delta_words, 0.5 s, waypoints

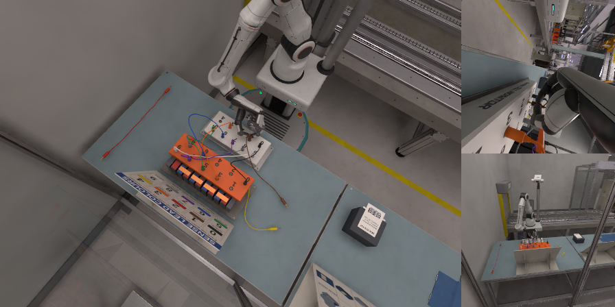R 145 1040 460, 3 47 -88, 100 -1 2, 0, tips 24 51 156, 26 78 158, 9 64 89, -14 61 79, -32 59 72. Base. Camera 1113, 5 94 35, 100 -5 0

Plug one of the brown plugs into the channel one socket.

R down 12 away 1 tipaway 0t503520489i504482488m500500501r500500500l501500500 B500500500
